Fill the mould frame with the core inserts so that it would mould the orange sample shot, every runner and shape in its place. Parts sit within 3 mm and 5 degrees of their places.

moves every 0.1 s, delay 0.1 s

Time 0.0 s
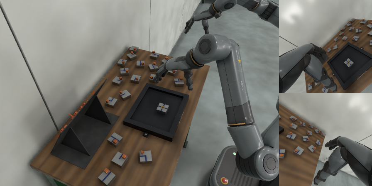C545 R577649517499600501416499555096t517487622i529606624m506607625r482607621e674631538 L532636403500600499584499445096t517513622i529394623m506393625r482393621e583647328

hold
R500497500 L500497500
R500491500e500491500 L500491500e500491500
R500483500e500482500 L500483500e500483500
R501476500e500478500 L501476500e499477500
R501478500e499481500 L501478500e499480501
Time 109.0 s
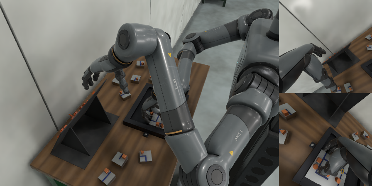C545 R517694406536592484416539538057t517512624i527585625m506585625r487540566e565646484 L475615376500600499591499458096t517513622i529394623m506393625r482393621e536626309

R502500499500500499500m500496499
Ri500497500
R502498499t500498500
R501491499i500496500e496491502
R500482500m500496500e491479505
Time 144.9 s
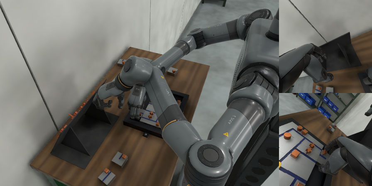C545 R496698420499600499460499409041t517518624i526575625m506575624r486543556e574649499 L471656392501600500600499492052t517487624i527419625m506419625r487460567e536614308

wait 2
R501501500t504526494i499486497m500486496
Rt501505500i500498500m500497500
R501500500t500499500i500501500m500501500
R501500501499500501500t500499500i500502500m500502500
R501497502490500504500t500499500i500502500m500502500
R501494503480500508500t500498500i500502500m500502500
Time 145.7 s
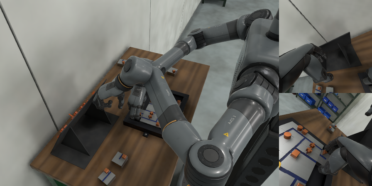C545 R496698420496600494460493409047t517515624i526578625m506578625r486543556e576650501 L471656392501600500600499492052t517487624i527419625m506419625r487460567e536614308

R501492503475500510500t500493499i501506500m500506500r500499503
R501492502476500510500t500495499i500504500m500504500r500498506
R498495496485500507500t500497500i500501500m500501500r500497506e513511502
R495499489494500503500t500502500r500498506
R494500486r500499505
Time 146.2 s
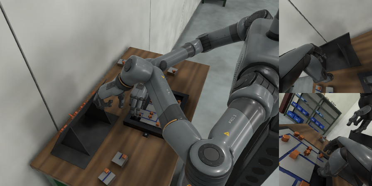C545 R496695419483591463463459417058t517508623i527582625m506581625r487540563e586658504 L472656393501600499600499492052t517487624i527419625m506419625r487460567e536614308

R495500488t500506500
R497499493
Rt500505500
R500499499t500506500
hold
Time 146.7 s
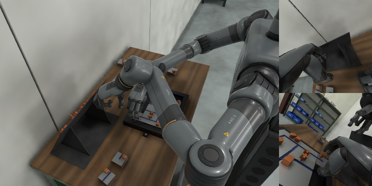C545 R494695416483591463463459417055t517510624i527581625m506581625r487540566e584658502 L472656392501600499600499492052t517487624i527419625m506419625r487460567e536614308

R500498499t500504500i500502500m500502500
R500491501500501500500
R500483504500503500500t501505500
R500476513501507499500
R500477525503513498500t501500500
R500484538505521497500t500497500
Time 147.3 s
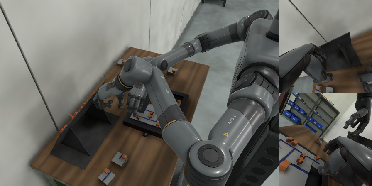C545 R494687419481592465456461419053t517514624i527583625m506583625r487540566e586656507 L471656392501600500600499492052t517487624i527419625m506419625r487460567e536614308

R500494548507528495500
R500500554507531493500
R499503557506533493500
R499504558505534492500
R499504559505534491500
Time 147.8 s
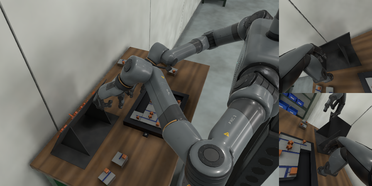C545 R494685447479597487417475451055t517511624i527583625m506583625r487540566e600660512 L472656392501600500600499492052t517487624i527419625m506419625r487460567e536614308

R499503559504534490500
R498503558503534490500
R497503555502533490500
R497505550501530491500
R498511540500523493500
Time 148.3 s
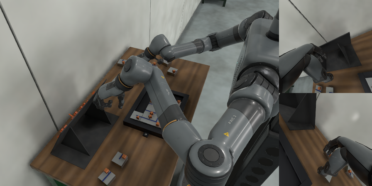C545 R494686478493600500401493508055t517511624i527583625m506583625r487540566e601662512 L472656392501600500600499492052t517487624i527419625m506419625r487460567e536614308

R499517529500516495500
R499518516500509497500
R500514506
R500508501
hold
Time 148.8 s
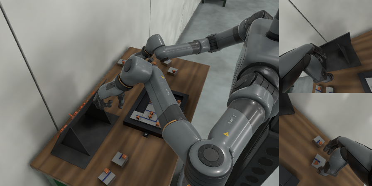C545 R493693489499600500404499529055t517511624i527583625m506583625r487540566e601663511 L472656392501600500600499492052t517487624i527419625m506419625r487460567e536614308

R500500500500500500500
hold
R500502500
R500511499
R501520499
R500520500
